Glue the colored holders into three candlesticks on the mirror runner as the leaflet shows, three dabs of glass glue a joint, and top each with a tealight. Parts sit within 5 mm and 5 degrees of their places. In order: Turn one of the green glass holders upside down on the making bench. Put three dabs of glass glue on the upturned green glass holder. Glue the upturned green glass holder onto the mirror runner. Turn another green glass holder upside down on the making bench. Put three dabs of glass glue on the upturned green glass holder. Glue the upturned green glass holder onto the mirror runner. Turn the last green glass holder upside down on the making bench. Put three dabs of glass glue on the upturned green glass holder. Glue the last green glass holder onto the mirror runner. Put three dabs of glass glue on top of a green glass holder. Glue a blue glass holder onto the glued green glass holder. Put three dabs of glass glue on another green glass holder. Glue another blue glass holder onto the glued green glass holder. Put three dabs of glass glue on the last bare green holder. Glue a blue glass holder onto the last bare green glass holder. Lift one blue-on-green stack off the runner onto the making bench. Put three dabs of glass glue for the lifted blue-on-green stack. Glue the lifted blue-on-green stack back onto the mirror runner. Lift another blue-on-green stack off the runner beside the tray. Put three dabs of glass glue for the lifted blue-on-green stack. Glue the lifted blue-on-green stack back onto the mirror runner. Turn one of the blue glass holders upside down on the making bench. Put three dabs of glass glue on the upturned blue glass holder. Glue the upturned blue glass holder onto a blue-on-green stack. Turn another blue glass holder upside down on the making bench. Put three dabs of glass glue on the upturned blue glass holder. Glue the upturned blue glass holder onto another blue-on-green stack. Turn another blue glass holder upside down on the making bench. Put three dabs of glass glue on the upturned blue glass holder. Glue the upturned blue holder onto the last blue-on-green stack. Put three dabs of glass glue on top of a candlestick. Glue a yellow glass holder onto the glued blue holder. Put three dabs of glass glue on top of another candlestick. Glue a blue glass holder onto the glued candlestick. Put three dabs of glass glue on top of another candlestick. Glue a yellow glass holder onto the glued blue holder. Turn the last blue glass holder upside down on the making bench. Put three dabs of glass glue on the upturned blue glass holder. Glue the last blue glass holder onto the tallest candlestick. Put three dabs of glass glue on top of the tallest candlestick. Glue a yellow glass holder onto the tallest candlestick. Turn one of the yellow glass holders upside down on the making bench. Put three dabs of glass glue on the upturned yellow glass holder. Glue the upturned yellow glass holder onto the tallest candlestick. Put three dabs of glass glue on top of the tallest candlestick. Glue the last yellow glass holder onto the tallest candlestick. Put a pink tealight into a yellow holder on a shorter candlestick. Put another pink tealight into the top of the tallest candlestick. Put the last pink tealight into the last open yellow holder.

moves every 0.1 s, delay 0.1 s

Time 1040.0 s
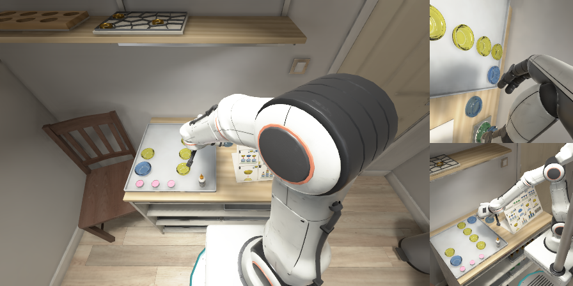C549 R498656395558574535434517573098t521507677i534626678m509626678r486557594l470556585e527530288 E500550

R506510505499512512500
R507509508499513511500
R507507510500514510500
R507506511500514509500
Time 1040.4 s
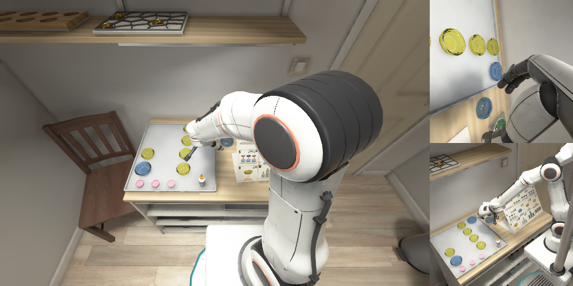C549 R500662397549584523447507585098t521507677i534626678m509626678r486557594l470556585e526531291 E500550

R507505511500514509500
R508505512501514509500
R509505513501514509500
R509505514501515509500
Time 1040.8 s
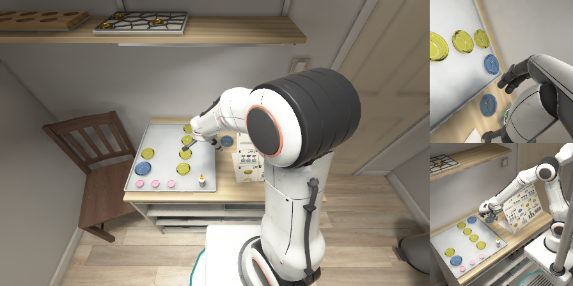C549 R502665402540591513466501594098t521507677i534626678m509626678r486557594l470556585e525533297 E500550

R509505516502515508500
R509505516502515507500
R510505516502516507500
R511504516502516507500
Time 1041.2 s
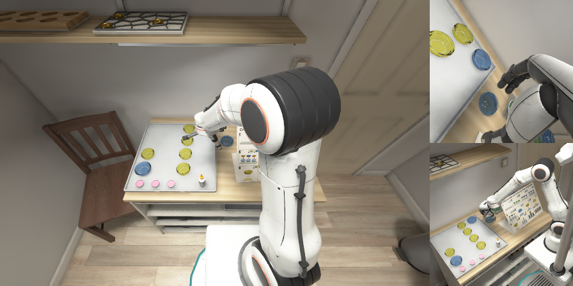C549 R505668408531595506489497599098t521507677i534626678m509626678r486557594l470556585e524536303 E500550

R510504515502515506500
R511504514502515506500
R512505514502515506500
R512505515502516506500
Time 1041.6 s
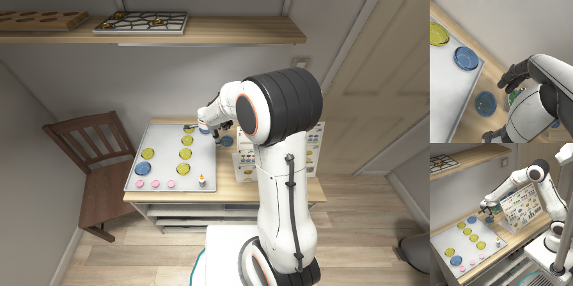C549 R509671415521598501514496599098t521507677i534626678m509626678r486557594l470556585e524539309 E500550

R513506515502516506500
R514506515503516506500
R514507515503516506500
R513507514502516505500
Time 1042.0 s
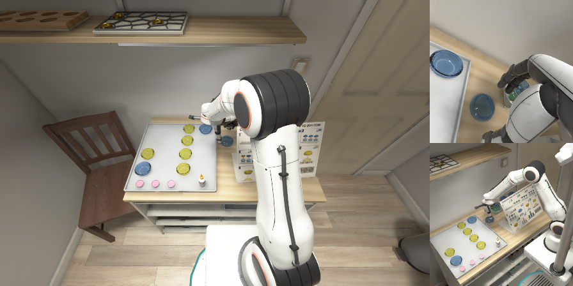C549 R514674422512599500538496592098t521507677i534626678m509626678r486557594l470556585e523543316 E500550

R513508514502515505500
R511510511502513505500
R509512509502510504500
R506515505501507502500
